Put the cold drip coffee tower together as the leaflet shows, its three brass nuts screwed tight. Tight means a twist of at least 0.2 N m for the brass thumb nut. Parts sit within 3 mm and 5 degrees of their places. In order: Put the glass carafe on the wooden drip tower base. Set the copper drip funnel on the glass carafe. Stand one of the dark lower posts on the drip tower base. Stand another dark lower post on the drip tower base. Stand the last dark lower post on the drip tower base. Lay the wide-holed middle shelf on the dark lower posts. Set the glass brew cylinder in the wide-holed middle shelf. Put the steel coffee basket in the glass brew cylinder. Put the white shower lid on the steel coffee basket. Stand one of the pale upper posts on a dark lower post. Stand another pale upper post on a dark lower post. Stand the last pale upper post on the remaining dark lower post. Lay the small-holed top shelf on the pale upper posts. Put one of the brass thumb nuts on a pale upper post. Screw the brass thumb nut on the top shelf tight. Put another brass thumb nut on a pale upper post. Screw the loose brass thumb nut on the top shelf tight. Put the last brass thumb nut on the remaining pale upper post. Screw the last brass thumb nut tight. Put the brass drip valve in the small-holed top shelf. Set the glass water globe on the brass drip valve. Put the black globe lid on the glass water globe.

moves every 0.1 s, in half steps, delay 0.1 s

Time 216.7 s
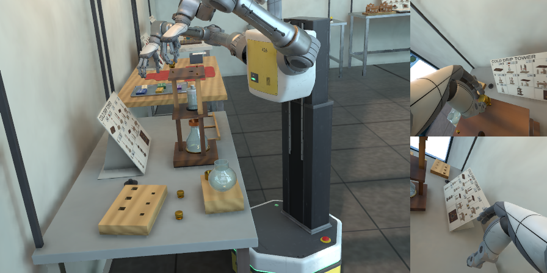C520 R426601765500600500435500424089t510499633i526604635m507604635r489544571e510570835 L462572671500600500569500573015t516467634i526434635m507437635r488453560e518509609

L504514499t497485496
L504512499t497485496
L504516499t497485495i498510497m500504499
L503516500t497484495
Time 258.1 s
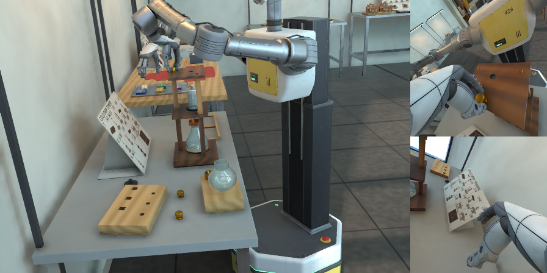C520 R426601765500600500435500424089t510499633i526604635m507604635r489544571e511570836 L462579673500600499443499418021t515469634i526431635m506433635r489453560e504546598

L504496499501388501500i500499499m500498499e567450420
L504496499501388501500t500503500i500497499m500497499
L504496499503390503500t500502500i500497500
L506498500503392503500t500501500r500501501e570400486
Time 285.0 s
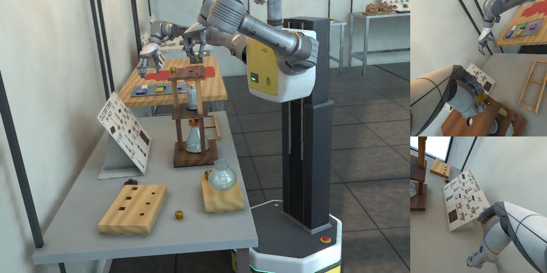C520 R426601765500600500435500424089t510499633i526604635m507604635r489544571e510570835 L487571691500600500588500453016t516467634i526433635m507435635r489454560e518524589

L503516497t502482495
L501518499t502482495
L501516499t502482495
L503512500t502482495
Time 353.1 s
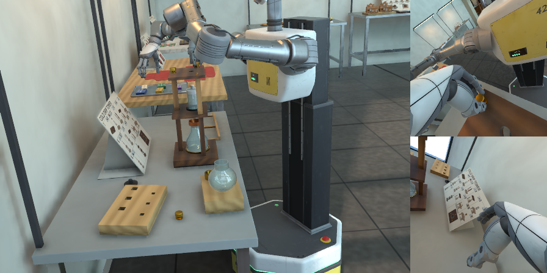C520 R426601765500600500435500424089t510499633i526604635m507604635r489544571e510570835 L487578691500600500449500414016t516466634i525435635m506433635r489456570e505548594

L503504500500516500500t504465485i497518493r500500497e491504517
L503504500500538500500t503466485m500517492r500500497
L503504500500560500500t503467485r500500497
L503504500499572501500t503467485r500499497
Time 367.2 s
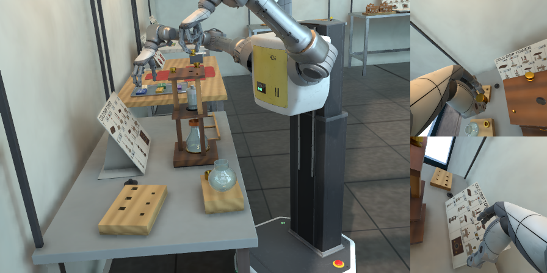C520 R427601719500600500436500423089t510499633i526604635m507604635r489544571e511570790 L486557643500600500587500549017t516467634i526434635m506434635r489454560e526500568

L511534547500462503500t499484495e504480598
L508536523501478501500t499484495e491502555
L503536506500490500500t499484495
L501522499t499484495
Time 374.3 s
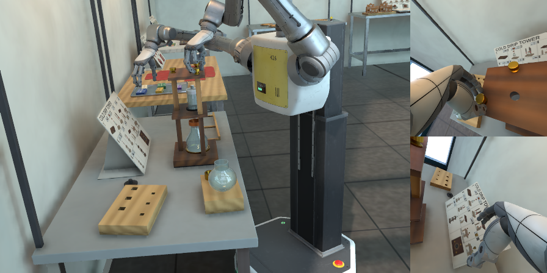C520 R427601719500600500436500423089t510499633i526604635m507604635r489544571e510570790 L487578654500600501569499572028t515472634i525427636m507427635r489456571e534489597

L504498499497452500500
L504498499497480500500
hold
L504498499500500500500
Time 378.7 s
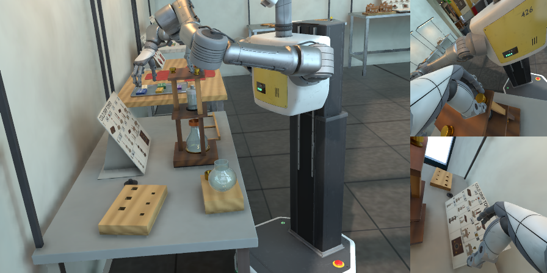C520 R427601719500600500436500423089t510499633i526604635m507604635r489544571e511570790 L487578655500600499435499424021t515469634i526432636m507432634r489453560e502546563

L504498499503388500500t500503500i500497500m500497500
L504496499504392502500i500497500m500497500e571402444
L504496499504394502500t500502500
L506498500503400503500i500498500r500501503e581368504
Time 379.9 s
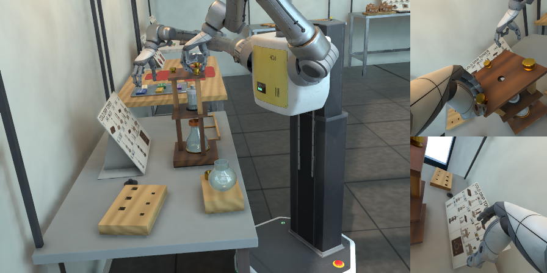C520 R427601719500600500436500423089t510499633i526604635m507604635r489544571e511570790 L487578654501600501600499505029t515472634i525427636m507427636r489457571e533492572

L504498499497420500500
L503498497497448500500
L503498497499476501500
hold
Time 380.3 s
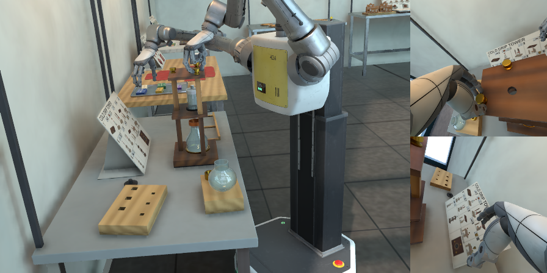C520 R427601719500600500436500423089t510499633i526604635m507604635r489544571e510570790 L487578655500600501585499553029t515472634i525427636m507427636r489457571e537487591

hold
hold
L504498502499488501500t500498500i500503500m500504500
L503498500500480500500t501496500i500505500m500506500
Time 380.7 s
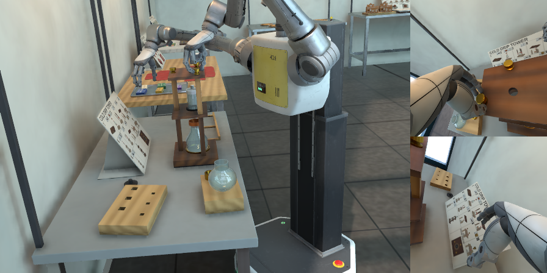C520 R427601719500600500436500423089t510499633i526604635m507604635r489544571e511570790 L487578654500600501584500554029t515472634i525427636m507427636r489457571e537486592

L503498500500484500500i500505500m500506500e504498524
Lt501496501i500506500m500506500
Lt500501500i500505500m500503500
L503500497500502500500t500499500i500501500m500502499
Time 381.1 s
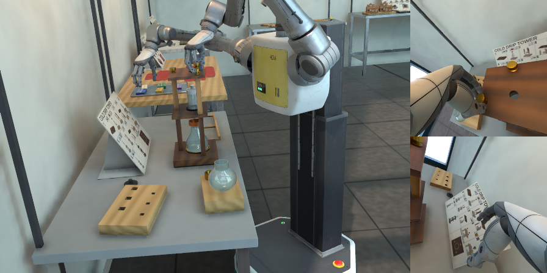C520 R427601719500600500436500423089t510499633i526604635m507604635r489544571e511570790 L487578655500600500578500562020t515469635i525433636m507433636r489457571e538486596

L503504497500508500500t501493498i500502499m499504498r500500499
L504506499500516500500t501486496i499504498m499505497r500500497
L504504499500538500500t502483495i499506497m499507497
L503502497500564500500t501485496i499507498r500500497
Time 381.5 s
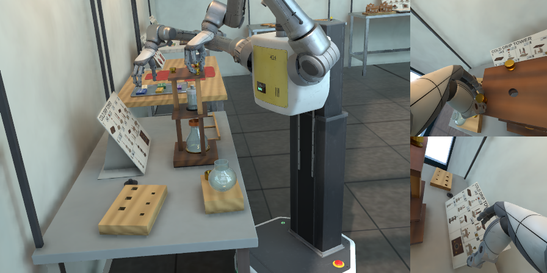C520 R427601719500600500436500423089t510499633i526604635m507604635r489544571e511570790 L487578655500600500584500554018t516468634i525433635m506434635r489457569e537486594

L502502496500586500500t501486496r500500497
L503502497500600500500t501486496r500500497e475540383
L504502499503606500500t501486496r500500497
L504502499503606500500t501486496r500499497e476564385
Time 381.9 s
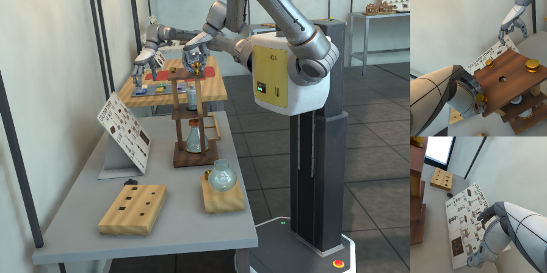C520 R427601719500600500436500423089t510499633i526604635m507604635r489544571e511570790 L487578655500600499600500492017t516468634i526434635m506434635r489457566e534491575

L503502497501606499500t501486496r500499497
L504502499501606499500t501486496r500499497
L501502499503602500500t501486496
L501502499503596500500t500486496r500499498e445604448
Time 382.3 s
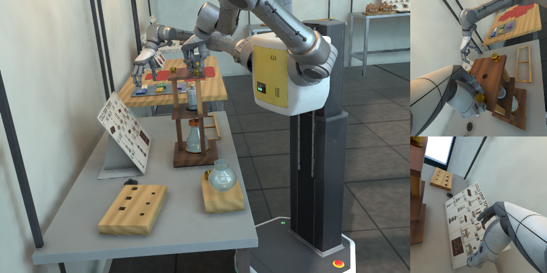C520 R427601719500600500436500423089t510499633i526604635m507604635r489544571e511570790 L488578655500600499565499424017t516468634i526434635m506434635r489455562e530503554

L501502499501596499500t500486496e416648458
L501502499501602499500t500486496r500498499
L501502499501606499500t500486496
L504502502500608500500t500486496
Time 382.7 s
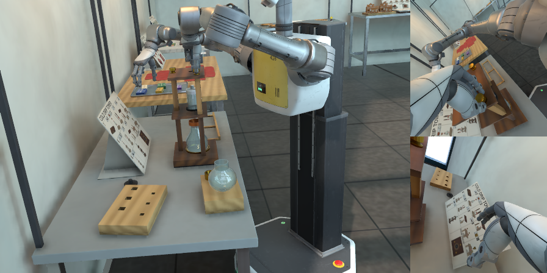C520 R427601719500600500436500423089t510499633i526604635m507604635r489544571e511570790 L487578654499600500498500400017t516467634i526434635m506434635r489454560e516528547

L504502502499608499500t500486496
L503502500499608499500t500486496m501506498e445558593
L503502500499598499500t500486496e461526592
L504502499499584499500t500487496e472502587
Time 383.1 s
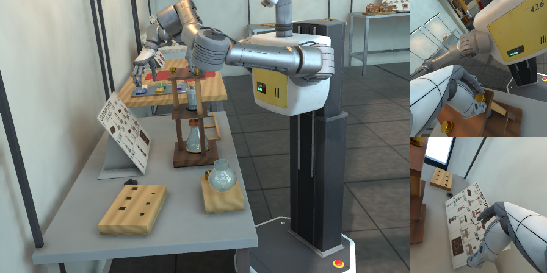C520 R427601719500600500436500423089t510499633i526604635m507604635r489544571e511570790 L487578655499600501428500431017t516467634i526434635m507434635r489453560e503546560

L504502499499556499500t500487496i498508497
L504502499497524500500t500487496
Lt500486496
Lt500486496i499507498
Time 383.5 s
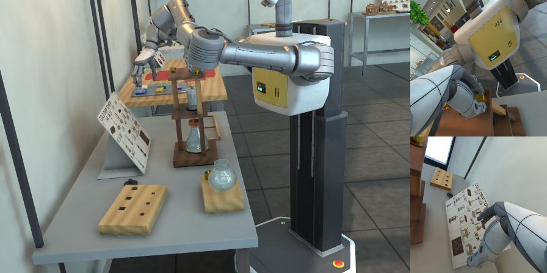C520 R427601719500600500436500423089t510499633i526604635m507604635r489544571e511570790 L487578655500600501409500458018t516468634i526434635m507434635r489453560e500547571

Lt500487497i499506498m500505498
L503498500500484500500t500494499i499503499m500502499
L503496500500462500500t500501500i499500500m500500501
L503496497500432500500m500499500e521482441
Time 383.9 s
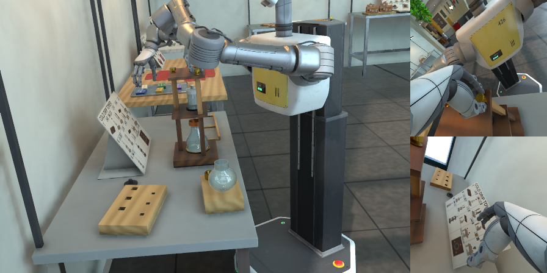C520 R427601719500600500436500423089t510499633i526604635m507604635r489544571e511570790 L487578655500600500413500450019t515468634i526433635m507433635r489453560e500546571

L503496497500406500500t500501500i500499500
L503496497501394501500m500499499e551448411
L504498499501392501500t500501500i500498500m500499500
L504498499501392501500t500503500i500497500m500497500e572402443
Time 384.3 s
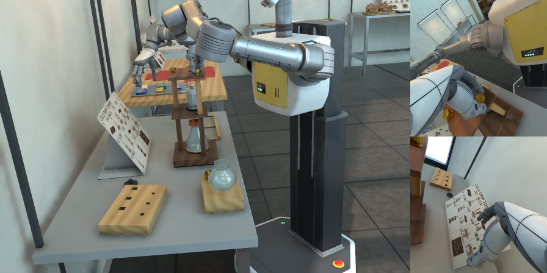C520 R427601719500600500436500423089t510499633i526604635m507604635r489544571e511570790 L487578655500600499464499407022t515470634i526432635m507431635r489453560e507539555

L504498499504392502500t500502500
L504496499504398502500
L507496499503404503500t500499500i500498500m500498500r500502504
L506496500503406503500r500501505
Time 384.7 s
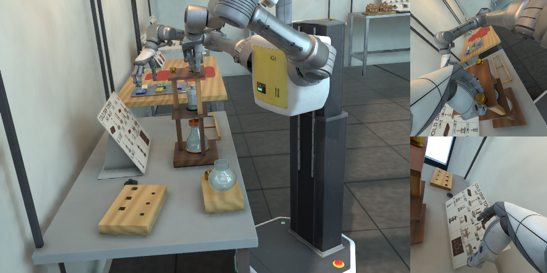C520 R427601719500600500436500423089t510499633i526604635m507604635r489544571e511570790 L487578654501600499540499408027t515472634i526429635m507429635r489453560e523515549

L506498500501404501500t500500501r500501506
L504498499501402501500t500501500i500499500r500501506
L501498499500396503500r500501505e517440591
L503498500500392503500r500502504
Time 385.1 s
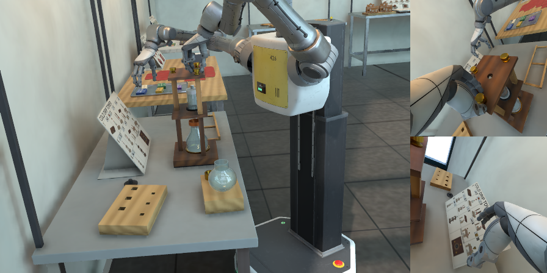C520 R427601719500600500436500423089t510499633i526604635m507604635r489544571e511570790 L487578654501600501591499458028t515472634i526427635m507427636r489455568e533498559

L504498502497390503500e525442634
L504498502497394503500
L504498502497412503500
L504498499497436500500e513486587
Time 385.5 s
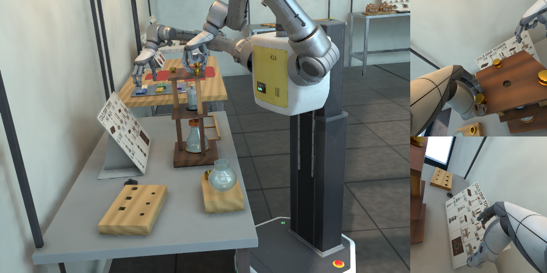C520 R427601719500600500436500423089t510499633i526604635m507604635r489544571e511570790 L487578655500600501594499534029t515472634i526427635m507427636r489457571e538487584

L504498496497466500500
hold
L503498497499498501500
hold
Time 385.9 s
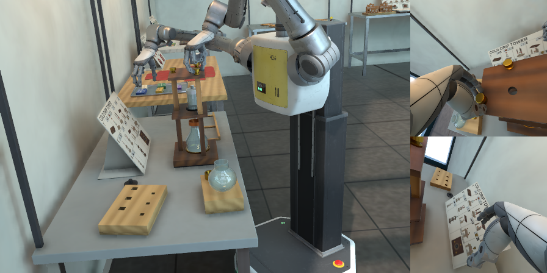C520 R427601719500600500436500423089t510499633i526604635m507604635r489544571e510570790 L488578655500600500584500554029t515472634i526427635m507427636r489457571e540484595

L503498500500498500500t500499500i500502500m499502500
L503498500500490500500t501495500i500505500m499506500
L503498500500482500500
L503498500500486500500t501496500i500505500m500506500
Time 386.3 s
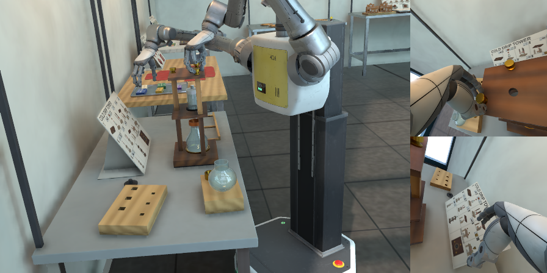C520 R427601719500600500436500423089t510499633i526604635m507604635r489544571e511570790 L487578655500600500581500558023t515470634i526430635m506431636r489457571e540484596

Lt500501500i500505500m500503500
L504498499499498501500i500505500m500500499
L504500499499500501500t501494498i500502499m500503498
L504502499500506500500t501487497i499502498m500505497r500499497
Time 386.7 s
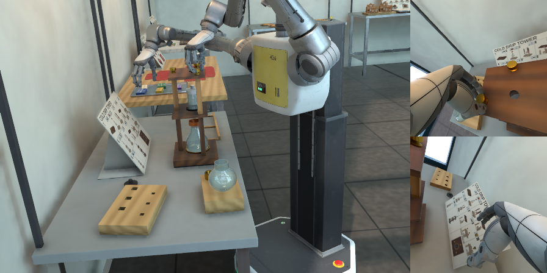C520 R427601719500600500436500423089t510499633i526604635m507604635r489544571e511570790 L487578655500600500578500562021t515471634i526434636m506433635r489457571e540484598

L503506500500518500500t501490498i499501499m500504499r500500497
L501504499500540500500t501491498i499503499m500504499r500500497
L503502497500564500500t501490498i499505499m500505499r500500497
L503504497501584499500t501489497i499506498m500506498r500500497e480524400
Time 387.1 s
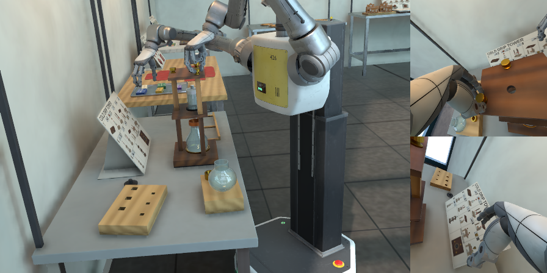C520 R427601719500600500436500423089t510499633i526604635m507604635r489544571e511570790 L487578655500600499590501544018t516468634i525432635m507434635r489457568e539485594

L503504497501598499500t501487497i499507498r500500497
L503504497501606499500t501486496m500506497r500499497e470552375
L503504497503608500500t501486496r500499497
L504504499503606500500t501486496m500506498r500499497
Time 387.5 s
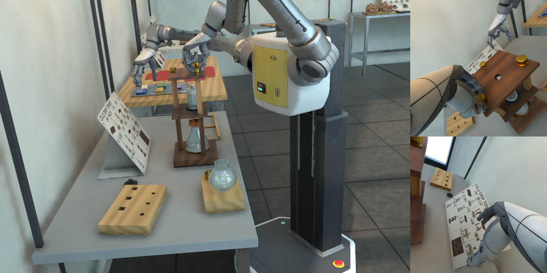C520 R427601719500600500436500423089t510499633i526604635m507604635r489544571e511570790 L487578655500600499596500473017t516468634i525433635m507435635r489456564e535492571

L504504499501606499500t501487496r500499498e481556422
L501502499501600499500t501487496r500499498e473562440
L501502499503592500500t501487497r500499499
L501504499503592500500t501487497r500499499
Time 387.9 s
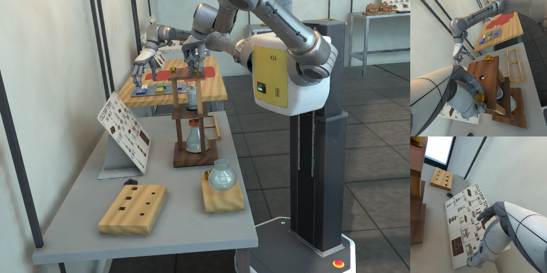C520 R427601719500600500436500423089t510499633i526604635m507604635r489544571e511570790 L487578655500600499551499414017t516468634i526433635m507434635r489455561e530504553

L501504499501596499500t501487497
L503504500500602497500t501487496
L503504500500606497500t501487496
L503504500500608497500t501487496e429594565
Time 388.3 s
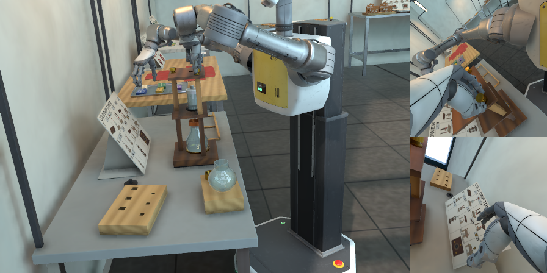C520 R427601719500600500436500423089t510499633i526604635m507604635r489544571e511570790 L487578655499600500482500402017t516467634i526433635m507434635r489454560e515528549

L504504499499608499500t501487496
L506502500499600499500t501487497
L503502500499586499500t501487496e464530590
L503502500499562499500t501487496
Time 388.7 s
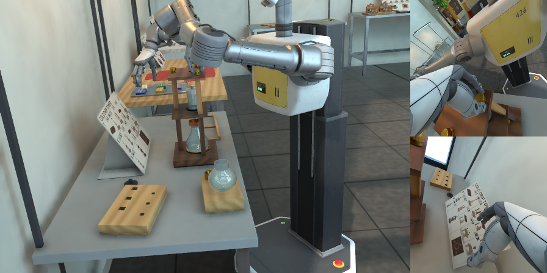C520 R427601719500600500436500423089t510499633i526604635m507604635r489544571e511570790 L487578655500600501420500440018t516468634i526433635m507434635r489454560e502544564

L504502499497530500500t501487496
Lt501487497
Lt501487497
Lt501487497
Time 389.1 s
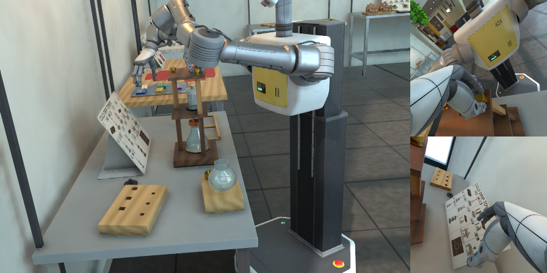C520 R427601719500600500436500423089t510499633i526604635m507604635r489544571e511570790 L487578655500600500409500458018t516468634i526433635m507434635r489454560e500546572

L503500500500488500500t500493498i500503499m500503499
L503498500500466500500t500500499i500501500m500501500
L503496497500438500500t500501500i500499500m500499500e520482445
L504496496500412500500
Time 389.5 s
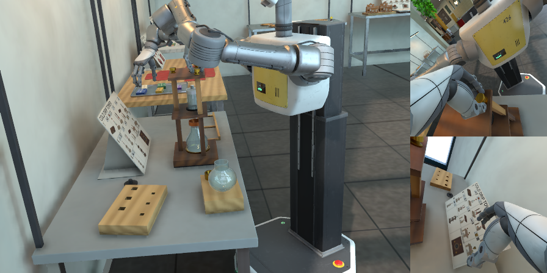C520 R427601719500600500436500423089t510499633i526604635m507604635r489544571e511570790 L487578655500600500418500443020t515469634i526433635m507434635r489454560e500545569

L504498496501396501500t500501500i500498500m500499500e549448412
L503498497501390501500m500499500
L504496499501390501500t500502500i500497500m500498500e572404440
L503498500503392503500m500498499
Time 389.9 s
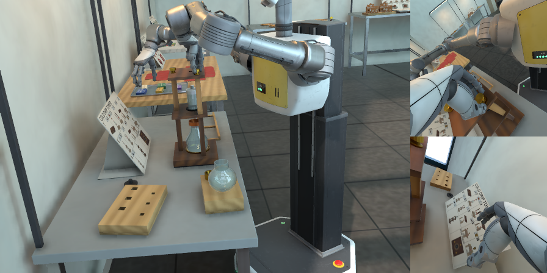C520 R427601719500600500436500423089t510499633i526604635m507604635r489544571e511570790 L487578655500600498481498402023t515470634i526431635m507431636r489454560e510534552

L504498499504400502500t500500499m500498499e589366501
L506496500504408502500t500499500i500498500m500497500r500501504
L506496500503414503500t500500501r500501506e581376556
L504498499501412501500t500501501r500501507
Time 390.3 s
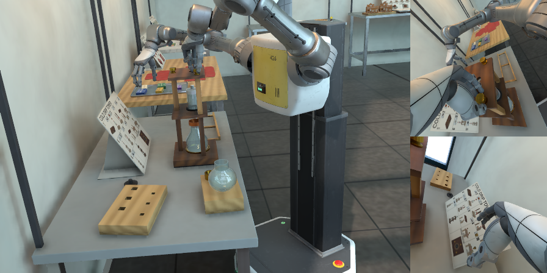C520 R427601719500600500436500423089t510499633i526604635m507604635r489544571e511570790 L487578655501600499551499414026t515471633i526428635m507428635r489455562e528507552

L504498496501406501500m500499500r500501506
L503498497500402503500r500502505
L503496500500396503500r500501503e525446605
L503498503500392503500
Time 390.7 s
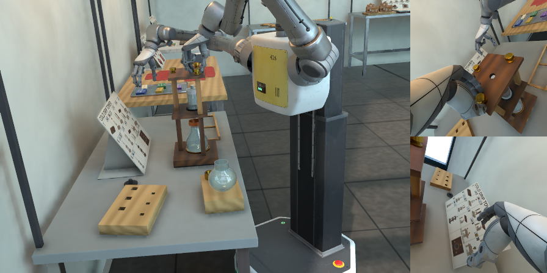C520 R427601719500600500436500423089t510499633i526604635m507604635r489544571e511570790 L487578654501600501594499467028t515471634i526427635m507427635r489456570e538491566

L504498502497390503500r500500501e533456642
L503498500497400503500e518476624
L504498499497422503500e498498585
L503498497497452500500
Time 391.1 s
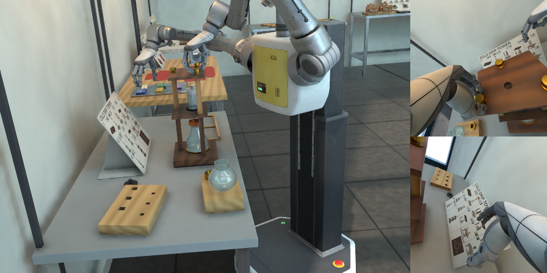C520 R427601719500600500436500423089t510499633i526604635m507604635r489544571e511570790 L487578655500600501592500540028t515471634i526427635m507427635r489457571e543482591

L503498497497478500500e489506524
hold
L504500499
hold
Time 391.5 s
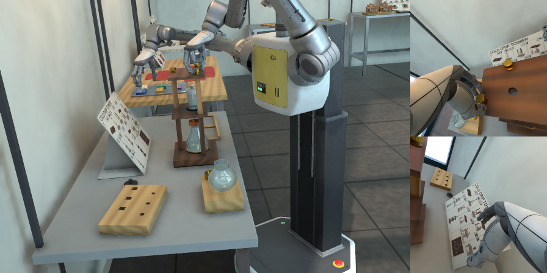C520 R427601719500600500436500423089t510499633i526604635m507604635r489544571e510570790 L487578655500600500584500554028t515471634i526427635m507427635r489457571e542483597

L503498500500494500500t501497500i500503500m500503500
L503498500500484500500t501495500i500505500m500505500
L503498500500482500500
Lt500501500i500505500m500505500
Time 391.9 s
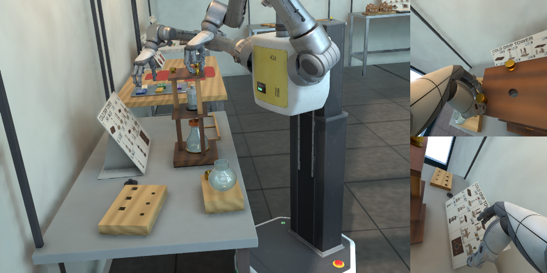C520 R427601719500600500436500423089t510499633i526604635m507604635r489544571e511570790 L487578655500600500580500560022t515469634i526431635m507431635r489457571e542483599

Li500505500m500505500
Lt500498500i500501500m500501500
L503500497500504500500t501490498i499501499m500501499r500500499
L504504499500510500500t502484496i499502498m500502498r500500497
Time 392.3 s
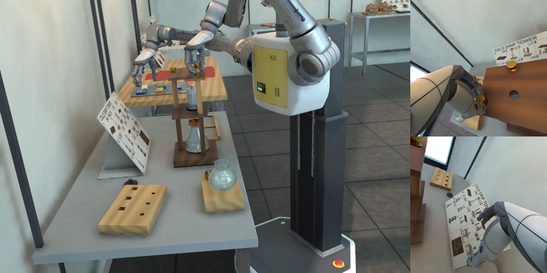C520 R427601719500600500436500423089t510499633i526604635m507604635r489544571e511570790 L487578655500600500579500561020t515470635i526433636m507433636r489457571e542483600

L504504499500526500500t502484495i499506498m499505497
L501504499500552500500t501486496r500500497
L500502497501576501500t501487497i499508498m500506498r500500497e485514415
L502502496503592500500t501487497r500500497
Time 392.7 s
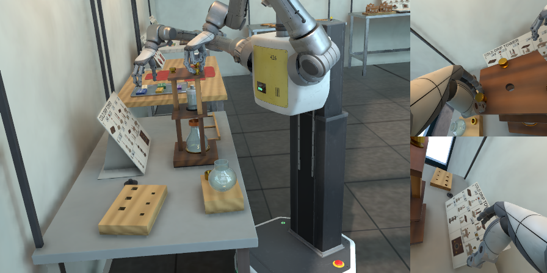C520 R427601719500600500436500423089t510499633i526604635m507604635r489544571e511570790 L487578655500600499593500537017t516466634i526433635m506433634r489457568e540484593

L504502496501604499500t501487496r500500497
L503502497501608499500t501487496r500499497e469554377
L501504499503606500500t501487496r500499497
L504504499501602501500t501487496r500499497
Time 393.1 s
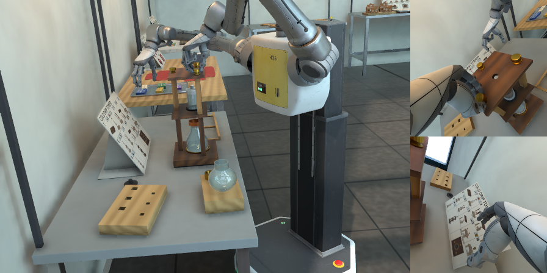C520 R427601719500600500436500423089t510499633i526604635m507604635r489544571e511570790 L487578655500600499593500463017t516467634i526433635m507433635r489456564e536492569

R503498500 L504502499500600500500t501487496
L501502499501594499500t501487496r500499498e456578439
L501502501503590500500t501487496e418638434
L500504497501596499500t501487496r500498499e398676450
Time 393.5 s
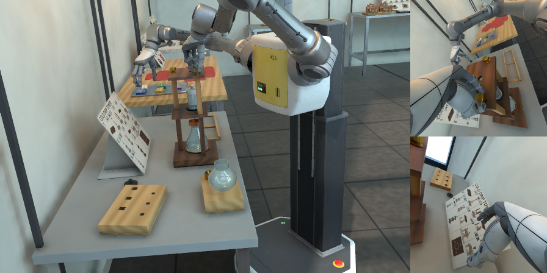C520 R427601719500600500436500423089t510499633i526604635m507604635r489544571e511570790 L487579655499600499546499411017t516467634i526433635m507433635r489455561e530504553

L502504496500604497500t501487496
L504502499500606497500t501487497
L504502502500608497500t501487497
L504502502500608497500t500487497
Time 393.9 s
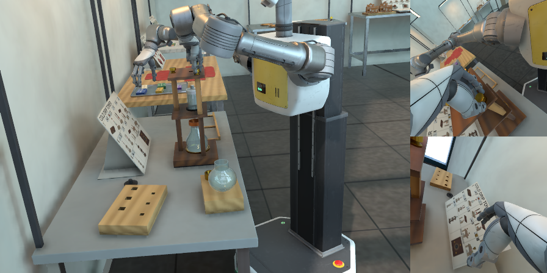C520 R427601719500600500436500423089t510499633i526604635m507604635r489544571e511570790 L487579654499600500473500404017t516467634i526433635m507433635r489453560e511535549

L504502502499606499500t501487496e448552596
L503502500499594499500t501487496e466516590
L504502499499578499500t500487496
L504502499497546500500t500487496
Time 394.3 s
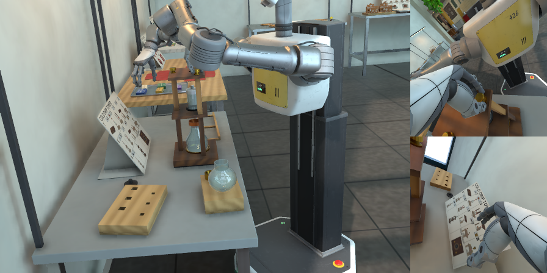C520 R427601719500600500436500423089t510499633i526604635m507604635r489544571e511570790 L487579655500600501416500446017t516467634i526433635m507433635r489453560e501547566

Lt500487496
Lt500487496
L504502499500500500500t500487496
Lt500487496
